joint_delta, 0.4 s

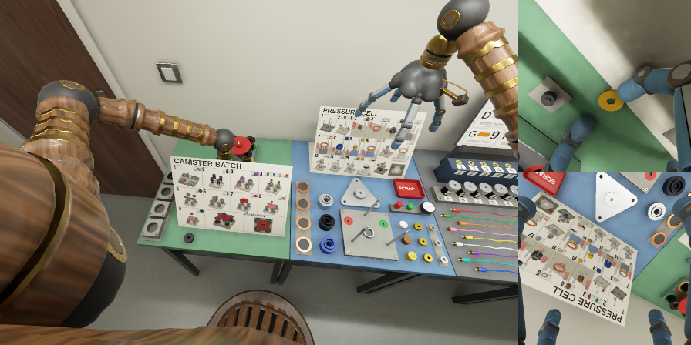R joints 36 74 -64 90 72 -115 -43, 750 -214 1235, 0 0 -100, 0 100 0, 195, tips 0 -110 179, 109 0 179, 0 109 179, -109 0 179. L joints 53 82 -128 103 74 -56 75, 576 309 852, -4 -1 -100, -95 -32 4, 45, tips 0 33 162, 146 0 157, 0 -32 162, -146 0 157. Torso joints 486. Base. Camera 107 23 1720, 54 18 -82, 31 -95 0

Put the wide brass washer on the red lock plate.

Rt500500500i500500500m500500500r500500500 L493499501486488512460494t500498499i495500504m500505497r506500505 B500500500
